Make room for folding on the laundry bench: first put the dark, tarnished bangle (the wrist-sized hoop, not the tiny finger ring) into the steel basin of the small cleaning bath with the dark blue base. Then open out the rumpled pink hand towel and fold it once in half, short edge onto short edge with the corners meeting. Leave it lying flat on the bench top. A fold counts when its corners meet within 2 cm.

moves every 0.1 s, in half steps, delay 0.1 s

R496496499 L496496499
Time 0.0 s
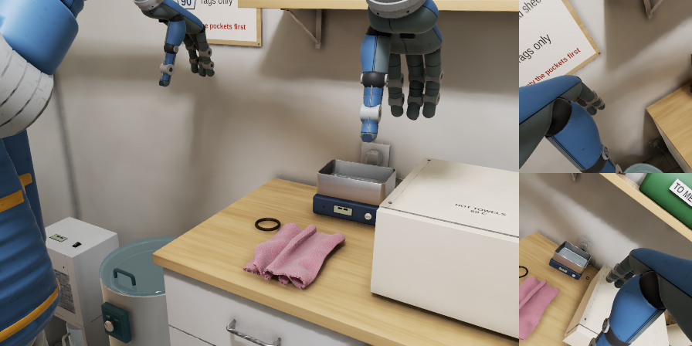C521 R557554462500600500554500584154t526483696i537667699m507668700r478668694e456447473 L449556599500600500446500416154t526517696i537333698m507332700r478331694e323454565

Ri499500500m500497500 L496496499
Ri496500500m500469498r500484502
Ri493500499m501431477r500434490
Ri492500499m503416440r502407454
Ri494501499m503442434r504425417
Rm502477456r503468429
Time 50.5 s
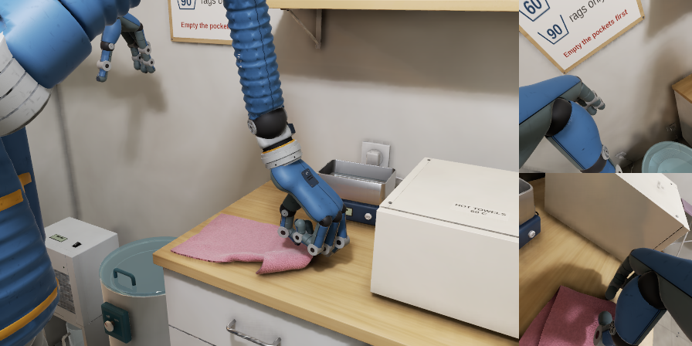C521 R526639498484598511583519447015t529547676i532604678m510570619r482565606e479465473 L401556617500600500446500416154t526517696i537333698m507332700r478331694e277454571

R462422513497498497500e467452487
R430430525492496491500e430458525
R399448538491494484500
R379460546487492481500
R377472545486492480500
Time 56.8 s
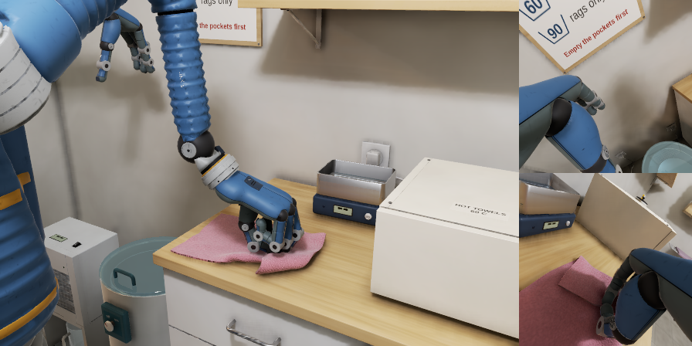C521 R507645502509600497595491471000t531562675i534584678m511572601r481569590e451475500 L401556617500600500446500416154t526517696i537333698m507332700r478331694e278454571

R522442491506506515500
R529434489507506517500
R535432484507508517500
R540432482508510515500
R543436479506510513500
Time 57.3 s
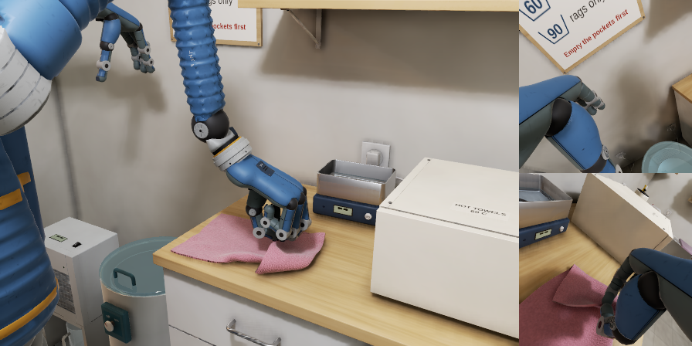C521 R511635500499600501594501467000t530562676i534584678m511572601r481569590e458462487 L401556617500600500446500416154t526517696i537333698m507332700r478331694e277454571

R540444482505510510500
R533454484504508508500
R521470488
hold
hold
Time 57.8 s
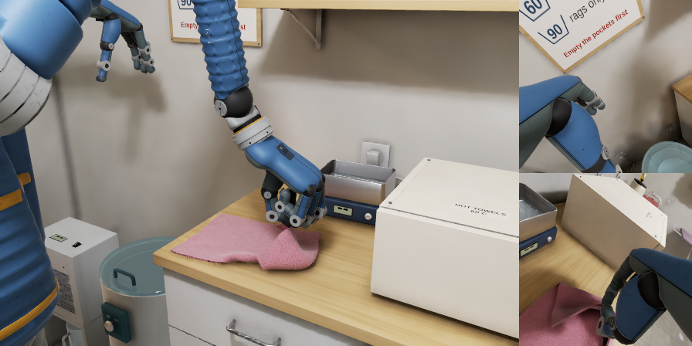C521 R518626498493600504592508462000t530562676i534584678m511572601r481569590e465454475 L401556617500600500446500416154t526517696i537333698m507332700r478331694e277454571

hold
hold
hold
hold
hold
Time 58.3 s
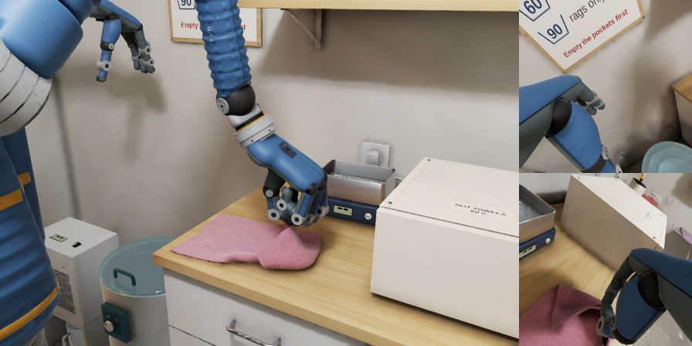C521 R518625498493600504592508462000t530562676i534584678m511572601r481569590e465454475 L401556617500600500446500416154t526517696i537333698m507332700r478331694e278454571

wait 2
R511482493499502497500
R523464489499506496500
R540440482497510495500
R553428476496514494500e515474456
R567426470492516491500e518480460
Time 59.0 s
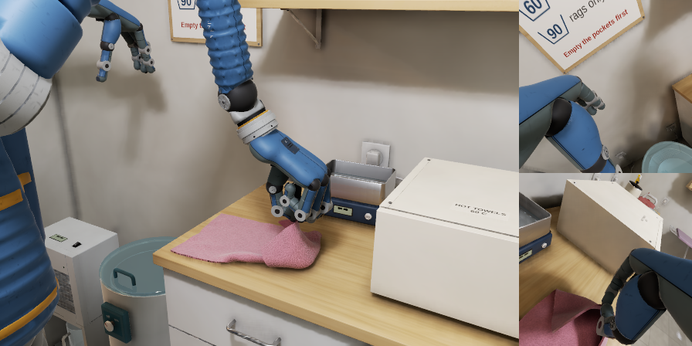C521 R522620496495600504591506459000t530562676i534584678m511572601r481569590e465451471 L401556617500600500446500416154t526517696i537333698m507332700r478331694e277454571

R574436468491518489500e517492474
R575470466489516484500e512520515
R572506467486514478500e502552558
R563544471485510476500t501509496
R554564476486508474500
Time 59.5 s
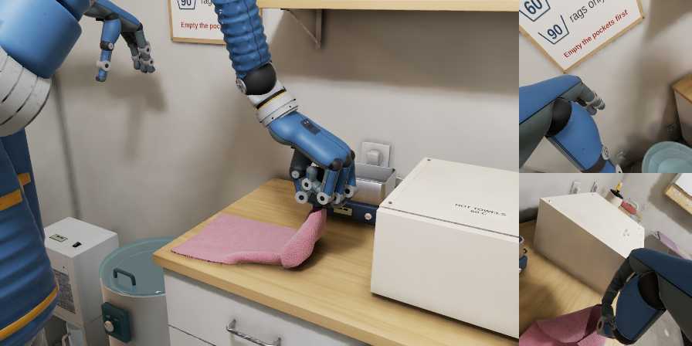C521 R536613490504600497586495449000t530563675i534584678m511572601r481569590e467453472 L401556617500600500446500416154t526517696i537333698m507332700r478331694e278455571

R542574481489504477500
R534576482490502480500i501491495
R527576484491502482500
R519574487492500485500
R516572489494500487500
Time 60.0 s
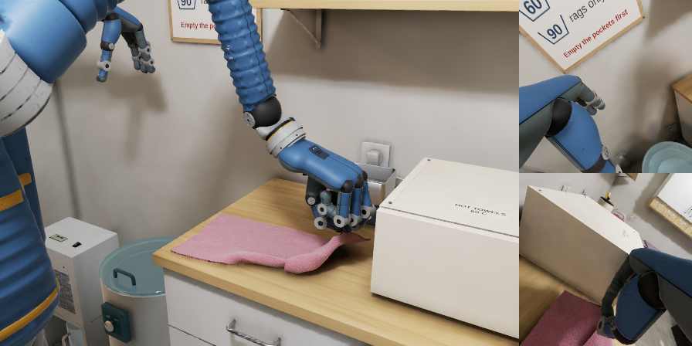C521 R545627486516598489583481447000t530563675i534584678m511572601r481569590e467470487 L401556617500600500446500416154t526517696i537333698m507332700r478331694e277454571

R513570492494500487500e502596558
R511564491495500490500e500590551
R509556492497498491500e500580542
R504538495498498493500e501558528
Re503538516
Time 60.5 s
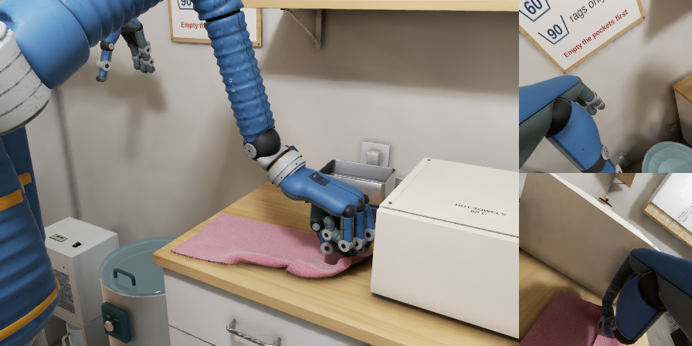C521 R549640484522596485581474448000t529563675i534584678m511572601r481569590e466484496 L401556617500600500446500416154t526517696i537333698m507332700r478331694e277454571

hold
hold
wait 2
Ri502491495
Rt501503498i501497497m500500503r500499504
Rt500494499i499509499m500499507r500498508
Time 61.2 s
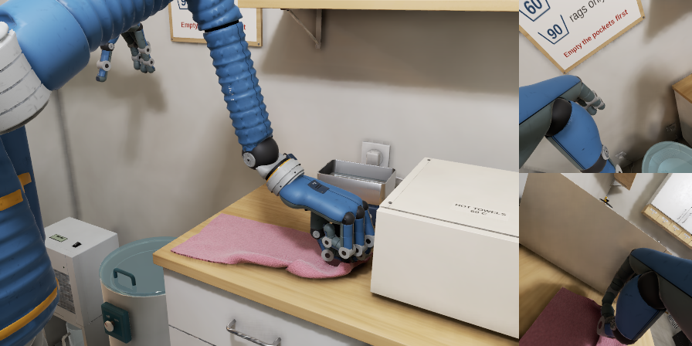C521 R549642484524596485581472449000t530563675i534584678m511572601r481569590e466486497 L401556617500600500446500416154t526517696i537333698m507332700r478331694e277454571

Rt500487501i498516500m500496513r500496514
Rt500486501i497517501m500498513
Ri499509501r500499508
Rt500497500
Rm499501503
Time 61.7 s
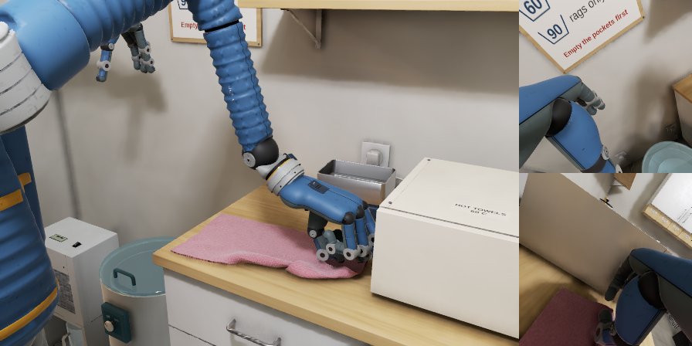C521 R549642484524596485581472449011t529549675i532601678m511570617r482565606e466486497 L401556617500600500446500416154t526517696i537333698m507332700r478331694e277454571

hold
hold
Ri499500500
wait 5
R499494497
R499480497
R499462497
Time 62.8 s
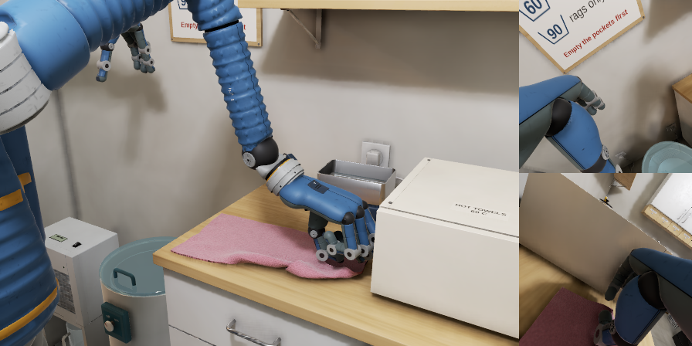C521 R549642484524596485581472449012t529549676i531601678m510570620r482565607e466486497 L401556617500600500446500416154t526517696i537333698m507332700r478331694e277454571

R496440499
R488426498
R465426503504502508500
R438436509508504513500e490424461
R410454516513506519500e491424457
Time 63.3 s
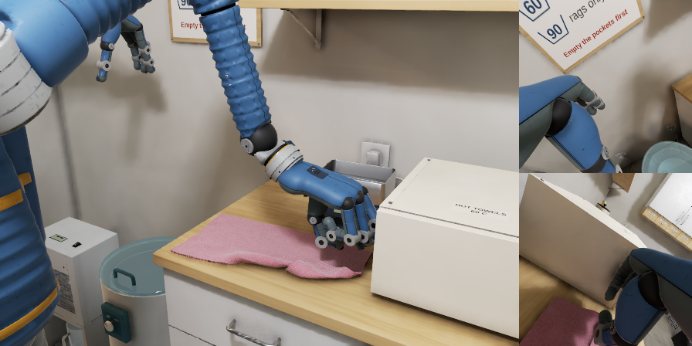C521 R546631484523596486581474448012t530549676i531601678m510570620r482565607e463473492 L401556617500600500446500416154t526517696i537333698m507332700r478331694e277454571

R391470518513506523500e493432458
R388480519513506523500
R397486518513506523500
R415490514511504518500
R435494510508504515500
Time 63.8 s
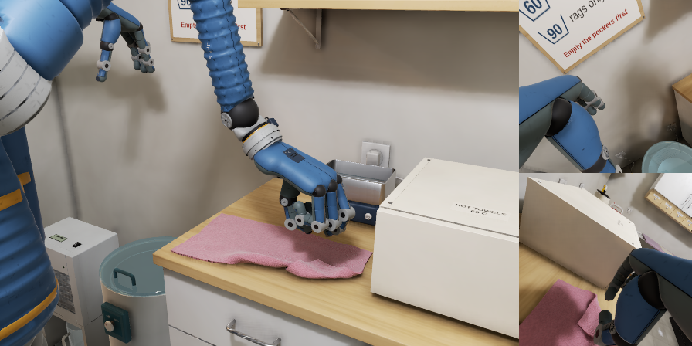C521 R527626488510599494582488443012t530549676i531601678m510570620r482565607e460461485 L401556617500600500446500416154t526517696i537333698m507332700r478331694e278454571

R460496506505502510500
R478498503
hold
hold
hold
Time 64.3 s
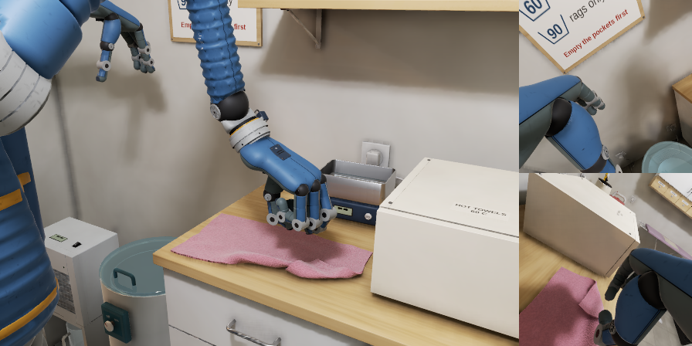C521 R520625490505600497581494442012t530549676i531602678m510570620r482565607e461459482 L401556617500600500446500416154t526517696i537333698m507332700r478331694e278454571

hold
R503500499500504500500t500498500i500502500
R507506498500512500500
R515512501498522499500
R520518503498530499500
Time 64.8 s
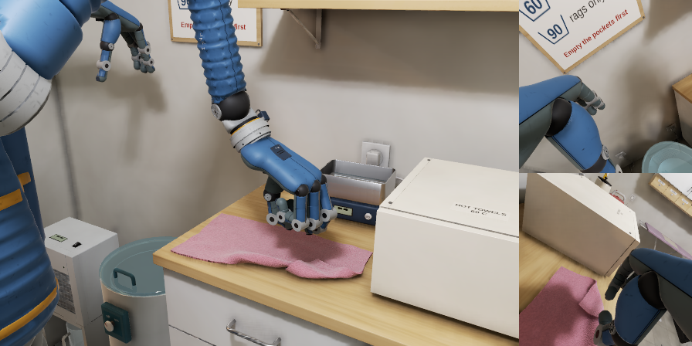C521 R521626490504600497580494440014t529547676i532603678m510570620r482565607e463460482 L401556617500600500446500416154t526517696i537333698m507332700r478331694e278454571

R525522502499536497500
R527528503499540497500
R528528503499544497500e551568513
R529530501499546497500
R528528503499546497500
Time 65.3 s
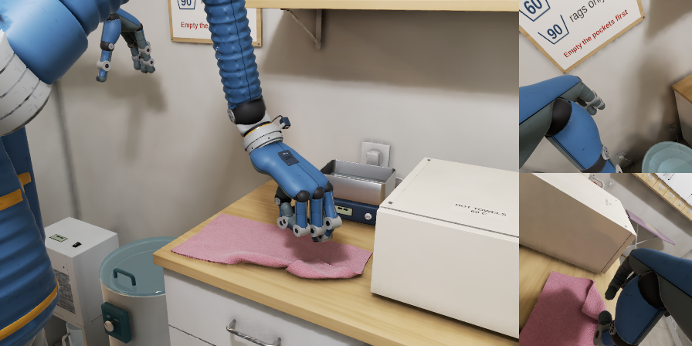C521 R526631491505600494562492422014t529547676i532603678m510570620r482565607e472469483 L401556617500600500446500416154t526517696i537333698m507332700r478331694e277454571

R525530502499544497500
R523534501499538497500
R518540502498530499500
R515546501
R508550501
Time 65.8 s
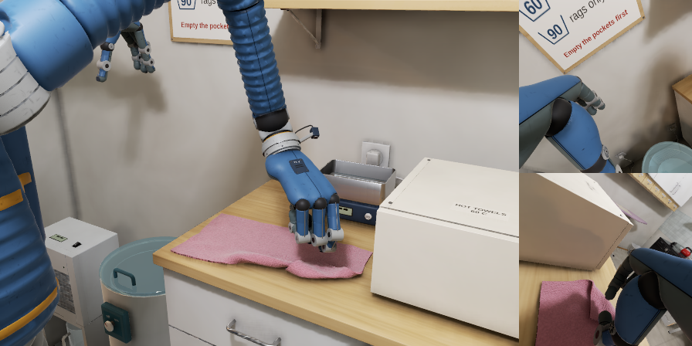C521 R531638491504599490538490408014t529547676i532603678m510570620r482565607e480482484 L401556617500600500446500416154t526517696i537333698m507332700r478331694e277454571

R503548499
R501542498
R499528497
Re497526514
hold
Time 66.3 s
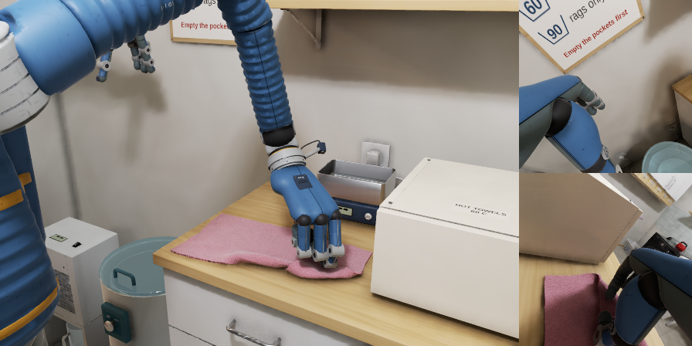C521 R532646491503599490537490407014t529547676i532603678m510570620r482565607e482488486 L401556617500600500446500416154t526517696i537333698m507332700r478331694e277454571

R498496499501500498500
R498496499
hold
Rt500505500i500496500
Rt500506500i500495500
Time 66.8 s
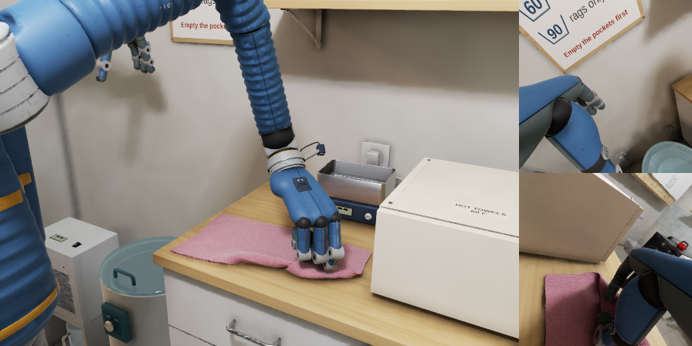C521 R532647491504599490536490407014t529547676i532603678m510570620r482565607e481488487 L401556617500600500446500416154t526517696i537333698m507332700r478331694e277454571

Ri500495500
Ri501495500
Ri501495500
Rt500501500i501495500
Rt500503500i500495500
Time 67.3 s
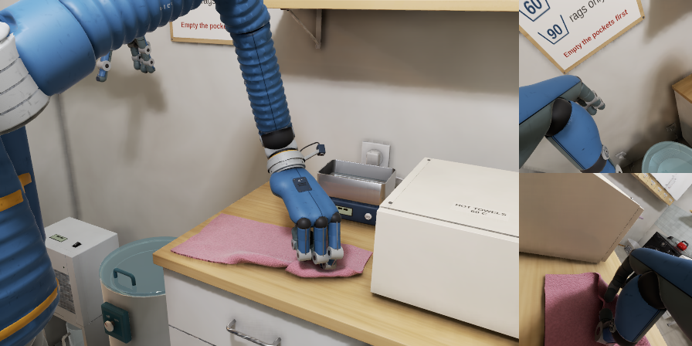C521 R532647491504599490536490407004t530553676i533596679m510570620r482565607e481488487 L401556617500600500446500416154t526517696i537333698m507332700r478331694e277454571

Ri500495500
Rt500504500i500494500
Rt500504500i501494499
Rt500504500i501494499
Rt500504500i501494499
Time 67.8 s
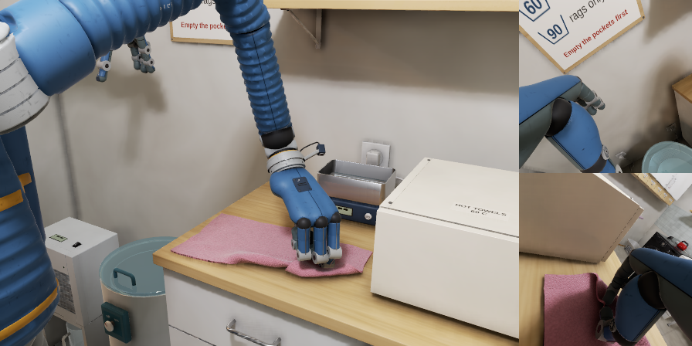C521 R532647491504599490536490407000t529557676i533589679m510570620r482565607e481488487 L401556617500600500446500416154t526517696i537333698m507332700r478331694e277454571

Rt500504500i500495500
Rt500504500i500495500
Rt500505500
Rt500502499i500498499
Rt501506497i501494496m500500498r500500498
Rt501510495i502490494m501499495r500500495
Rt502512494i503487493
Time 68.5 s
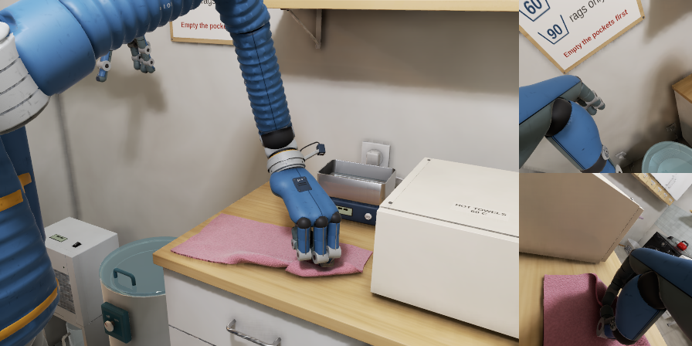C521 R532647491504599490536490407000t529561677i533585679m510570618r482565605e481488487 L401556617500600500446500416154t526517696i537333698m507332700r478331694e277454571

Rm500500495r500500495
Rt501511495m500500495r500500495
Ri501489494m500500495r500501495
Rm500500495r500501496
Rm500500495r500501496
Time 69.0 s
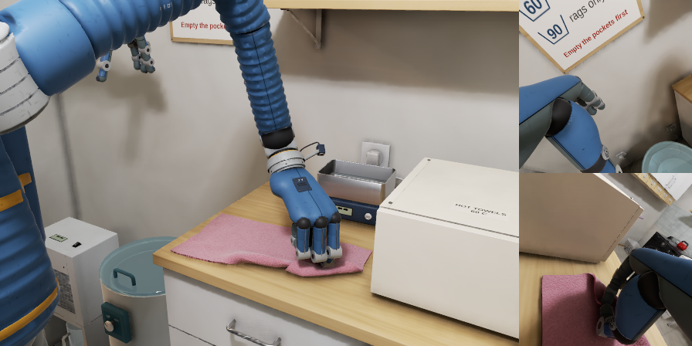C521 R532647491504599490536490407000t530562676i534584679m511570610r482566597e481488487 L401556617500600500446500416154t526517696i537333698m507332700r478331694e277454571

Rm500500495r500501496
Rm500500495r500501496
Rm500501496r500502497
Rm500502498
R499494497m500502499r500502499
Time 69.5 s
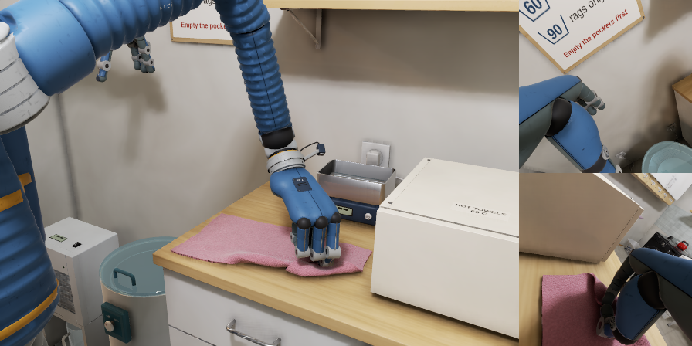C521 R532647491504599490536490407000t530562676i534584679m511571602r481568591e481488487 L401556617500600500446500416154t526517696i537333698m507332700r478331694e277454571

R498480493504500501500
R499462485508500503500
R499442477513500504500
R498430468515500507500
R500424456518500508500
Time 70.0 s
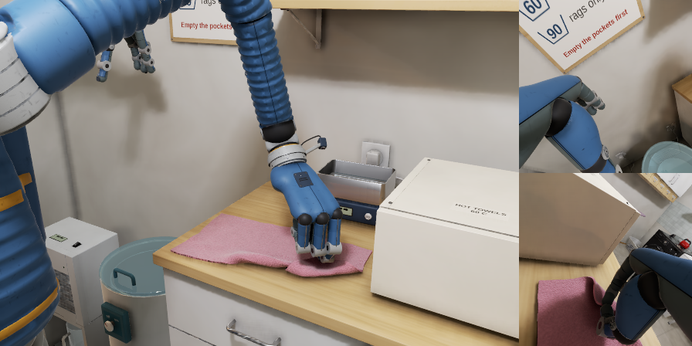C521 R532640489502600496537495407000t530562676i534584679m511572601r481569590e482480481 L401556617500600500446500416154t526517696i537333698m507332700r478331694e277454571

R500426443518500508500
R503430429520502509500e528418400
R505438417522502510500e528424391
R505456409522502510500
R507478403520500509500
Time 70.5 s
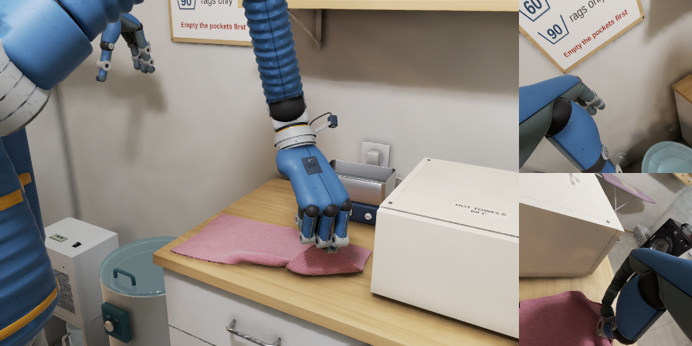C521 R532628477497599510537511408000t530562676i534584679m511572601r481569590e486462461 L401556617500600500446500416154t526517696i537333698m507332700r478331694e277454571

R508506408515500507500
R507528416511500506500
R507544429509500505500
R506552439507502504500
R504554451506502502500
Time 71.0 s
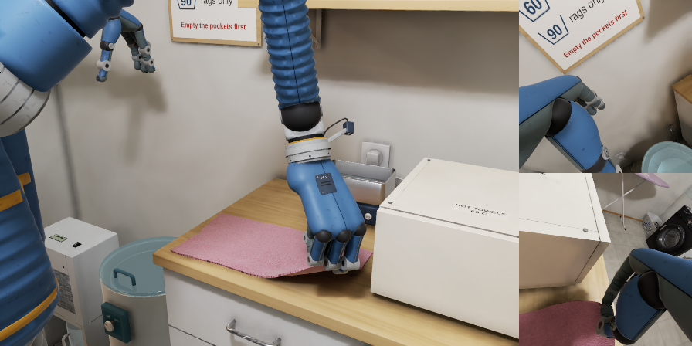C521 R534633463492598520536522409000t530562676i534584679m511572601r481569590e493461447 L401556617500600500446500416154t526517696i537333698m507332700r478331694e278455571

R503552459504502501500e527542507
R502548469504500501500
R500540475
R499528483
R499512489501500498500
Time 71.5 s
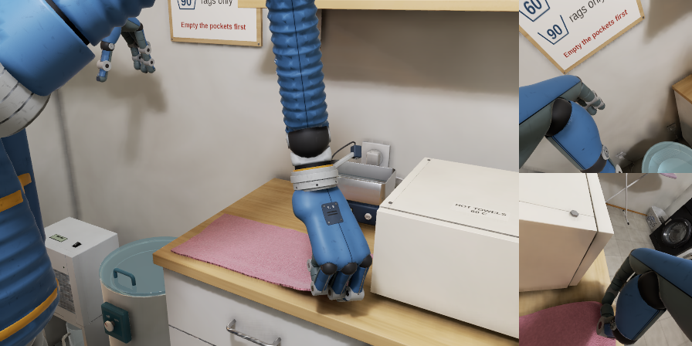C521 R535643457490597523536525410000t530562676i534584679m511572601r481569590e498467447 L401556617500600500446500416154t526517696i537333698m507332700r478331694e277455571

hold
hold
R496496499
hold
hold
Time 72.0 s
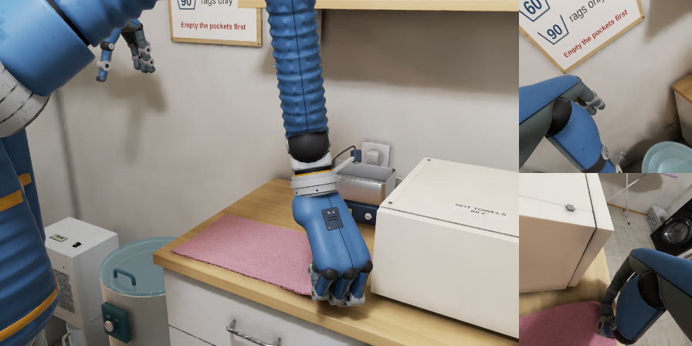C521 R535643456491597523536525410000t530562676i534584679m511572601r481569590e498468448 L401556617500600500446500416154t526517696i537333698m507332700r478331694e277455571

Rt500504497i501497496m500500503r500498503
Rt500493499i499510498m500499507r500496510
Rt500486500i498517499m500496513r500499511
Rt500485502i498518501m499499513r500497511
Rt500491501i499510501r500498507
Rm500500504
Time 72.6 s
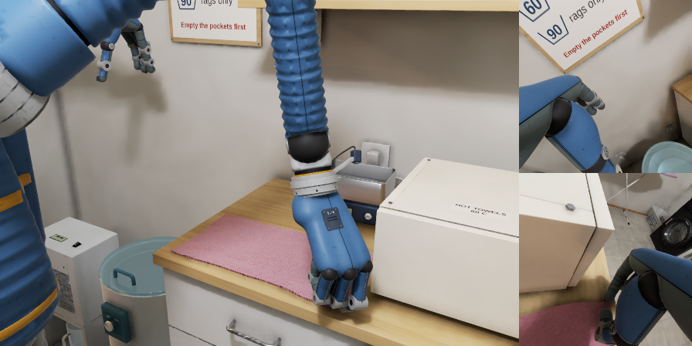C521 R535644456491597523536525410013t530548676i532602678m511570616r482565604e498468448 L401556617500600500446500416154t526517696i537333698m507332700r478331694e277455571

Rm500500503
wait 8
R496494499
R496478499
R496456499
R492432504
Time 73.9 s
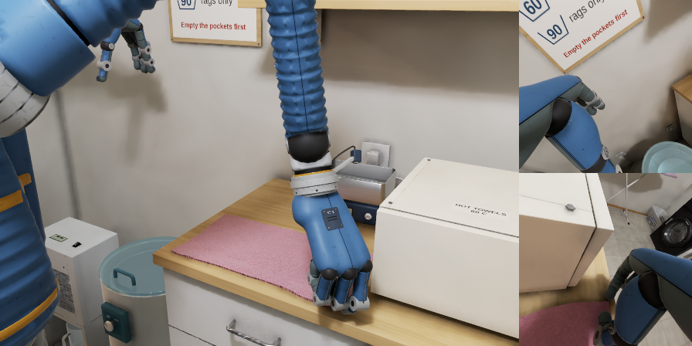C521 R535642456491597523536525410015t530546676i532604678m511570620r482564606e497466447 L401556617500600500446500416154t526517696i537333698m507332700r478331694e277455571

R483418513e477450469
R460428537497492497500e458454511
R435446562493486496500e442466560
R412468586490478492500e427482604
R398482601488476492500e417494626
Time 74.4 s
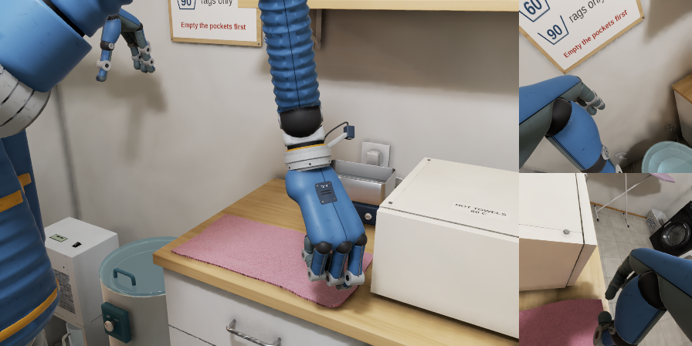C521 R529630462492597521540523411015t530546676i532604678m511570620r482564606e488456450 L401556617500600500446500416154t526517696i537333698m507332700r478331694e277455571

R390488606488474492500e410502630
R388492606488474492500
R386492607490474492500
R386494605490474492500
R388494608490474492500e410518592
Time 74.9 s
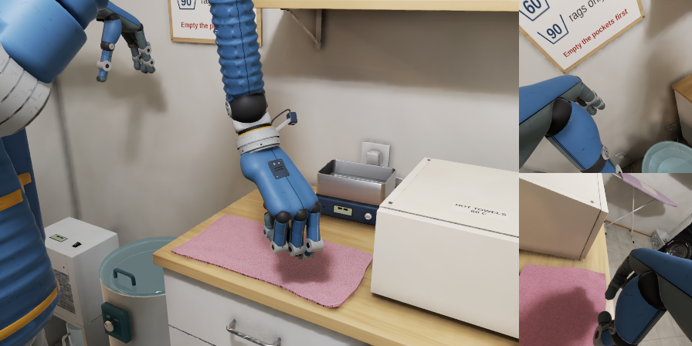C521 R510628481496599512555512417015t530546676i532604678m510570620r482564606e468456474 L401556617500600500446500416154t526517696i537333698m507332700r478331694e278454571

R388496608489472494500e410520586
R387496610491472495500e412524578
R387496610491474495500e413526570
R388494608492474493500e415528564
R388494608492474493500e418532561
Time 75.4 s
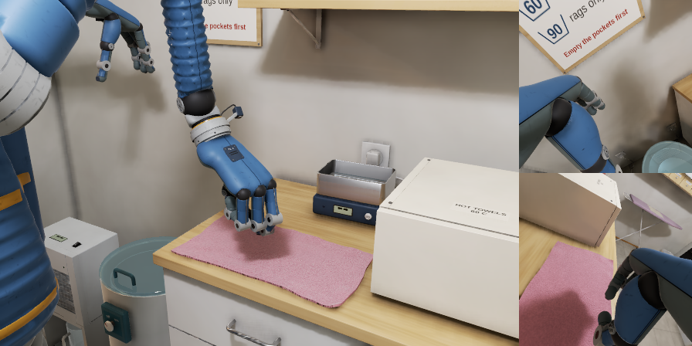C521 R489628502501600503569502427015t530546676i532604678m511570620r482564606e448459490 L401556617500600500446500416154t526517696i537333698m507332700r478331694e278454571

R388496608491474495500e440536552
R390496606491474495500e464542545
R397496600491476495500e492550537
R408496591493478496500e499550534
R426496574495482496500e513546525
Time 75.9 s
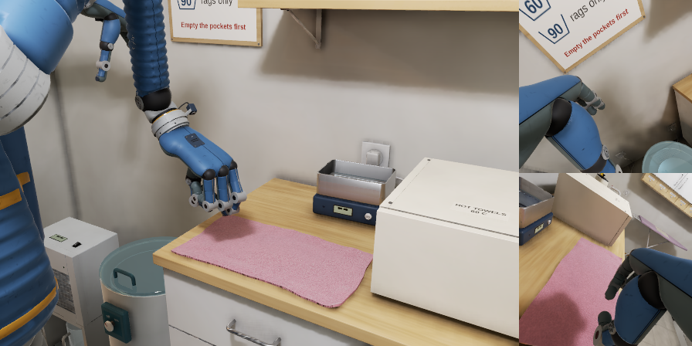C521 R469627522507600496579492440015t530546676i532604678m511570620r482564606e438466499 L400556617500600500446500416154t526517696i537333698m507332700r478331694e278454571

R445496555498486499500e523542518
R468496533500490500500e528530510
R484498516
hold
hold
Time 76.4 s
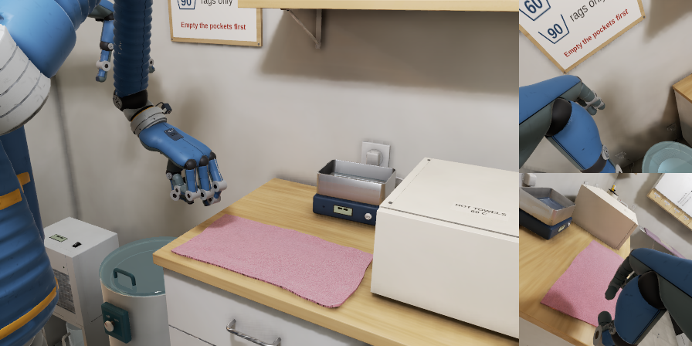C521 R460627531509599493584489447015t530546676i532604678m510570620r482564606e440470501 L401556617500600500446500416154t526517696i537333698m507332700r478331694e278454571

hold
R504516499
R511536499
R515564499
R519584500
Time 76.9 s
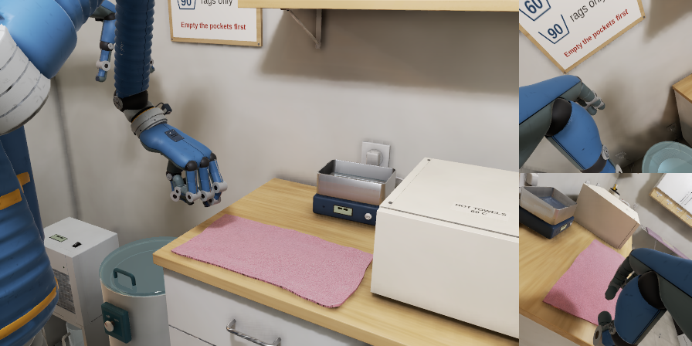C521 R461630531509599494584490447015t530546676i532604678m511570620r482564606e441473502 L400556617500600500446500416154t526517696i537333698m507332700r478331694e278454571

R515586499e525584534
R509578497e538584525
R505564497e533574520
R501552496
R501534496
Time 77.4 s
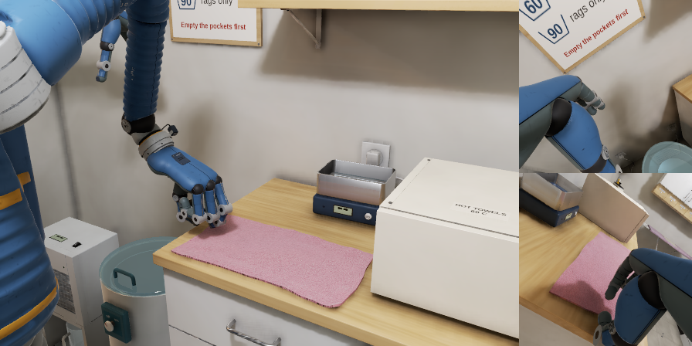C521 R463645531509599494584489447015t530546676i532604678m510570620r482564606e446487507 L401556617500600500446500416154t526517696i537333698m507332700r478331694e278454571

hold
hold
hold
hold
Rt500504500i500496500
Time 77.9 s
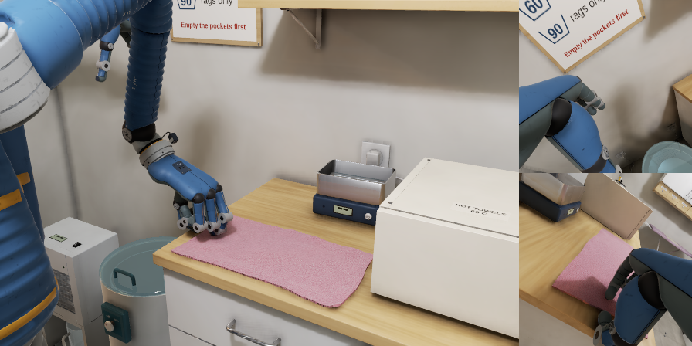C521 R463648531509599494584490447015t530546676i532604678m510570620r482564606e446489508 L400556617500600500446500416154t526517696i537333698m507332700r478331694e278454571

Rt500505500i500495500
hold
R499500497t500502500i501495500
Rt500501500i501495500
Rt500502500
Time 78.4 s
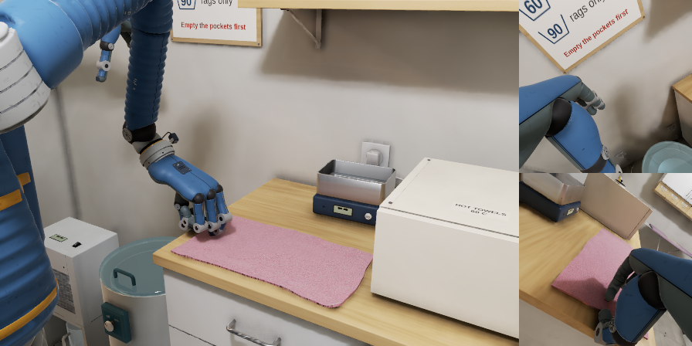C521 R463648531509599494584490447006t530552676i533597678m511570620r482564606e446489508 L401556617500600500446500416154t526517696i537333698m507332700r478331694e278454571

Rt500503500i500495500
Rt500504500
Rt500504500i500495500
Rt500504500i500501500
Rt500504500
Rt500505500
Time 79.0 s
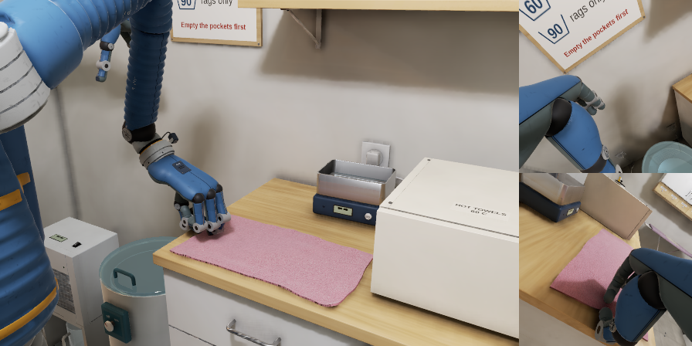C521 R463648531509599494584490447002t529555677i532595679m511570620r482564606e446489508 L401556617500600500446500416154t526517696i537333698m507332700r478331694e278454571

Rt500505499
R501500496t500505499
Rt500500499
Rt501503498i501495498m500500497r500501498
Rt501507497i501492497m500499495r500500495
Rt502510496i502491496m500499495r500500495
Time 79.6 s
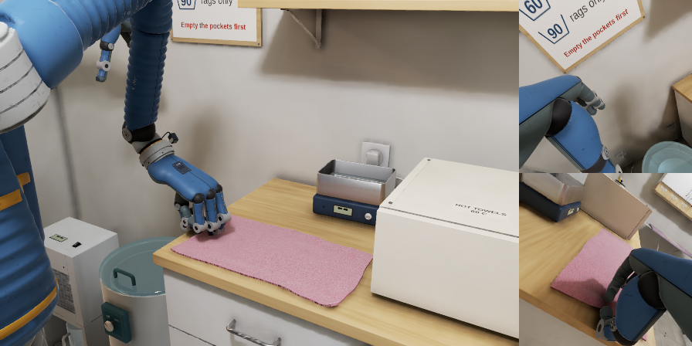C521 R463648531509599494584490447000t529559676i533593677m511570618r482565605e446489508 L401556617500600500446500416154t526517696i537333698m507332700r478331694e278454571

Ri501493497m500500495r500500495
Rt501505498i501495498m500500495r500500495
Ri500495499m500500495r500501495
Rt501505498m500500495r500501496
Rt501506498i501494498m500500495r500501496
